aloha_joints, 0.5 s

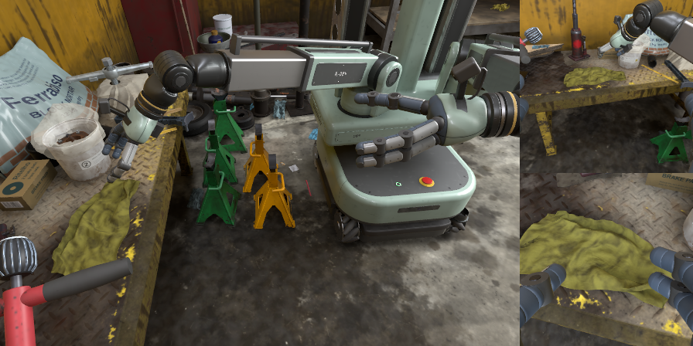R joints 60 105 185 -12 -62 105, 387 -841 599, 18 -68 -71, -96 -27 1, 69, tips 0 -42 146, 12 43 147, -12 43 147. L joints -29 106 244 76 -81 19, 541 -370 759, -27 -95 -18, -96 28 0, 126, tips 0 75 145, 12 -74 147, -12 -74 147. Torso joints 106. Camera 916 -546 1024, -73 3 -68, 8 100 -4
[-0.506, 1.857, 0.244, 1.335, -1.409, 0.325, 1.00, 0.000, 0.075, 0.145, 0.012, -0.074, 0.147, -0.012, -0.074, 0.147, 1.046, 1.836, 0.185, -0.210, -1.086, 1.840, 0.54, 0.000, -0.042, 0.146, 0.012, 0.043, 0.147, -0.012, 0.043, 0.147, 0.106]

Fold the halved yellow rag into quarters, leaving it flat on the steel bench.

[-0.506, 1.857, 0.244, 1.335, -1.409, 0.325, 1.00, 0.000, 0.075, 0.145, 0.012, -0.074, 0.147, -0.012, -0.074, 0.147, 1.240, 1.831, 0.221, 0.194, -1.301, 1.065, 0.29, 0.000, -0.029, 0.146, 0.012, 0.025, 0.147, -0.012, 0.025, 0.147, 0.106]
